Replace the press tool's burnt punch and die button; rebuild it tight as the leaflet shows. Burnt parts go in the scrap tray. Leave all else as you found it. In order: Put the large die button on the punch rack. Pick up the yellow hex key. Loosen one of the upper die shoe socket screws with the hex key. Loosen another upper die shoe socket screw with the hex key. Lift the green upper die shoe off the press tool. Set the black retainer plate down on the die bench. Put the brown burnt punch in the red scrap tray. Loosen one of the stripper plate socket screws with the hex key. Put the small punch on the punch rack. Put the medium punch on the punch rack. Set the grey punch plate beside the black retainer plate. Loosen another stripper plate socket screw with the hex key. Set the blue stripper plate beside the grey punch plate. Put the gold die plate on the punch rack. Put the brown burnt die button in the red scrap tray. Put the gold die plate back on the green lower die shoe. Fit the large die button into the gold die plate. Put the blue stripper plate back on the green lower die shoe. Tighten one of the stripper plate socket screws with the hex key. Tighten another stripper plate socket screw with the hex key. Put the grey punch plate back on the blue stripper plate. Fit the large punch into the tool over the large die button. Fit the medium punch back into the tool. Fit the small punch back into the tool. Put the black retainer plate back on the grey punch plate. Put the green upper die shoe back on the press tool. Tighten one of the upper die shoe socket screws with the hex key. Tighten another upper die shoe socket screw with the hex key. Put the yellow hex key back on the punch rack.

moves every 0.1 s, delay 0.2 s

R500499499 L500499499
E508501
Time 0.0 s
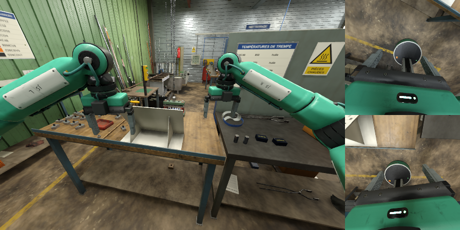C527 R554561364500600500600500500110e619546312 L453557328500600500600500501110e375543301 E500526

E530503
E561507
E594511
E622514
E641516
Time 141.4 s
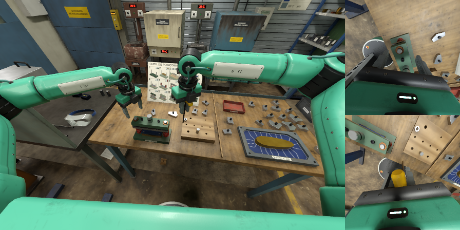C546 R519593343500600501590500543019e608537317 L453608358500600500553501585077e374552310 E503546

R553503485499509499500 L529519490500481500500
R553502486500508499500 L511526495500492499496
R552503485500508499500 L500519498
R552502485500509500500
R552502485500509500500e535507457
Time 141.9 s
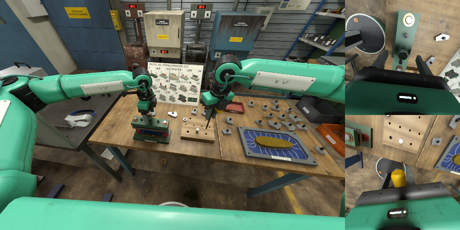C546 R547595336500600501596500528019e633541300 L470614353500600499514501599077e385554319 E503546

R553502485500508500500e532507455
R553502485500508499500e529509454 L500499499
R553502485499509499500e526511453
R552502485499509499500e523511452
R551502486500508500500
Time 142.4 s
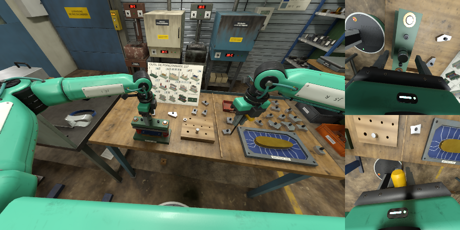C546 R575597328499600501599501513019e652546276 L470616353500600500514500599076e385555319 E503546

R552502486500508499500
R550504486500508499500
R539510489500507499500
R525515492500505500500
R511511496
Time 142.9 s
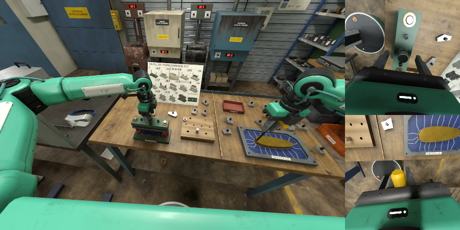C546 R603599321499600501600501498019e662552249 L470615353500600500514500599076e385555319 E503546

hold
R499499499500500499500
hold
hold
hold
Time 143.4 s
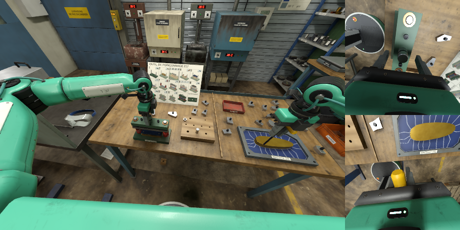C546 R610603319500600500600500493019e664555243 L470615354500600500514500599076e385555319 E503546

R498498499
R497498500 L498500498
hold
R498499499 L498500499
hold
hold
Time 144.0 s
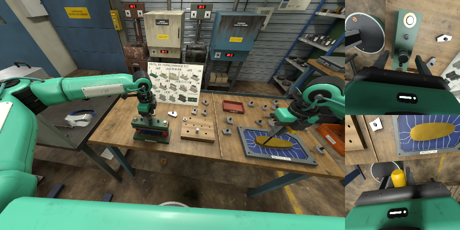C546 R610603319500600500600500493019e664555243 L470615353500600500514500599076e384555319 E503546

L497507499
L496516500
L496521500
L498519500
L499514499
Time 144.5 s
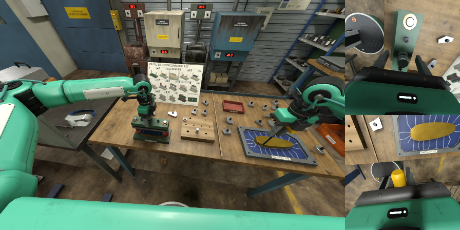C546 R610603319500600500600500493019e664555243 L469620354500600499514501599076e384557319 E503546

L499508498
L499503499
hold
hold
L499499499500500500460
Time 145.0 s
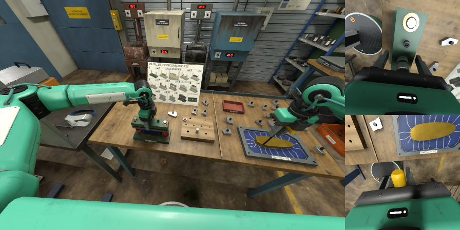C546 R610603319500600500600500493019e664555243 L469626354500600500514500599076e384560319 E503546

L499499499500500500460
L499499499500500500460
L499499499500500500490
L499498499500500500490
L499496499500500500490
L499492499
L499482499
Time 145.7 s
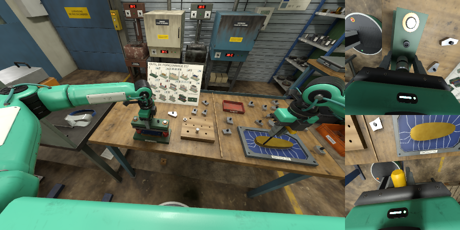C546 R610603319500600500600500493019e664555243 L469626354500600499514501599056e384560318 E503546

L499471499
L499462499501500500500e501479500
Re500497502 L499463499e501481500
L499467499
hold
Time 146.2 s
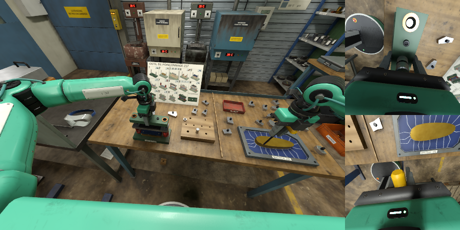C546 R610603319500600500600500493019e664554242 L469617353500600499515501599056e384556318 E503546

hold
hold
hold
hold
hold
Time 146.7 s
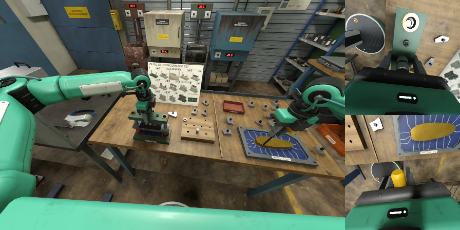C546 R610604319500600500600500493019e664555242 L469613353500600499514501599056e384554317 E503546

L500492497
L500492498
hold
hold
hold
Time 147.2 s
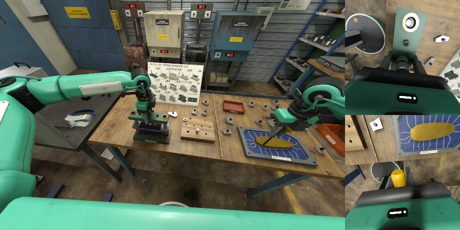C546 R610604319500600500600500493019e664555242 L469613353500600499514501599056e384553318 E503546

L514479492
L530467486
L545472481
L551487479
L552498477e543498520
L551500478e545499518
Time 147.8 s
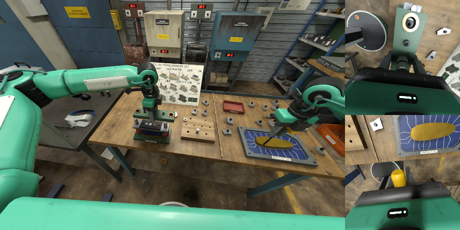C546 R610604319500600500600500493019e664555243 L480606349500600500514500599056e392550322 E503546

L551500478e549502517
L551501477e549501514
L548507479e547504511
L541518481e543511508
L530530487e533520506
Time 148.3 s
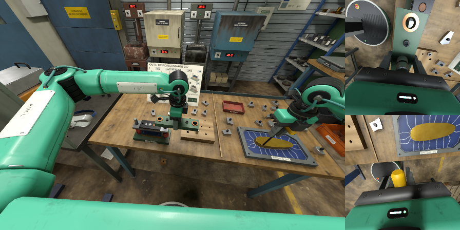C546 R610604319500600500600500493019e664555242 L508609338500600500514500599056e416551332 E503546

Re500499502 L519542490e524527503
L513548492e518530501
L512548492e518530500
L509538495e514523499
L504531496e509520498
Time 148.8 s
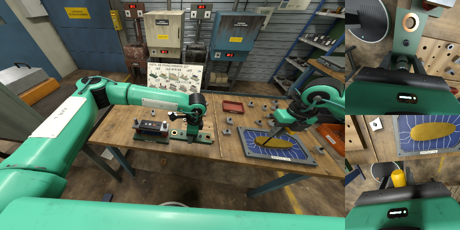C546 R609604319500600500600500493019e663554243 L524630332499600500515500599056e433562335 E503546

L499521498e504515498
L498513498e503509499
L498509499e502507499
L499508500e503506499
L498505499e502505499
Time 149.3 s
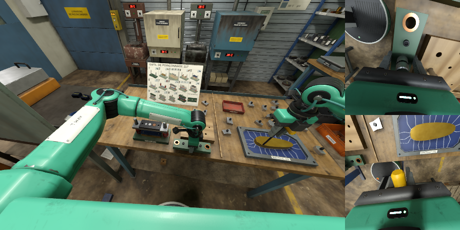C546 R609604319500600500600500493019e663554243 L527649331499600500515500599056e437573334 E503546

L498502498e502502500
Le502500500
L498495499
hold
hold
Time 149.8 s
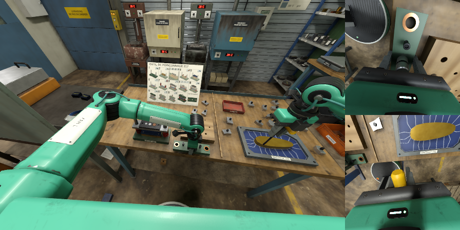C546 R610604319500600500600500493019e663554243 L527654331500600500515500599056e437576334 E503546

hold
L499501499500500501514
L499501499500500501512
hold
hold
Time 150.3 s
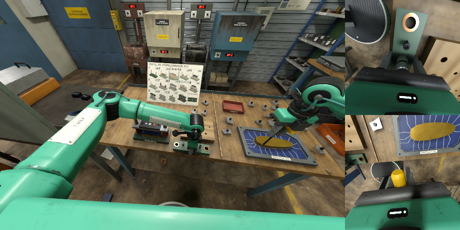C546 R610604319500600500600500493019e663554243 L527654332500600500515500599064e437576334 E503546

hold
hold
hold
hold
hold
hold
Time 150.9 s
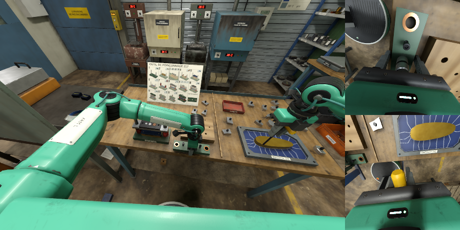C546 R610604319500600500600500493019e663554243 L527655332499600500515500599068e438576334 E503546

L498500500
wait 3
L499494500
L500485500
L501468499
L498454499
L489450503e487469503
Re500499501 L480454507
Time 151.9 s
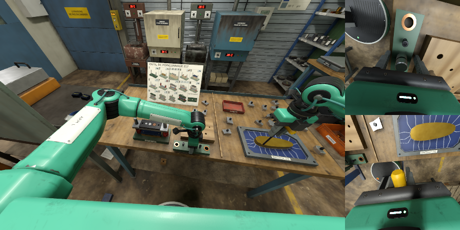C546 R610604319500600500600500493019e663554243 L527648332500600500515500599068e437573334 E503546

L469461511
L461467514
L456471516
L456471516499500500505
L456474516
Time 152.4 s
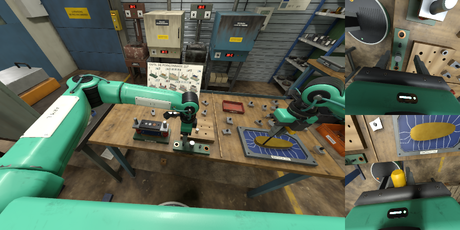C546 R609604319500600500600500493019e663554244 L515626337500600500515500599068e423558334 E503546

L455478516500500500497
L452486518
L451495518
L450503518
L452508518
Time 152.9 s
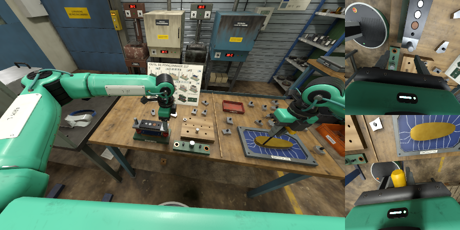C546 R610604319500600500600500493019e663554243 L491614346500600500515500599070e400552327 E503546

L463515514
L476519508
L489513503
L496504500
hold
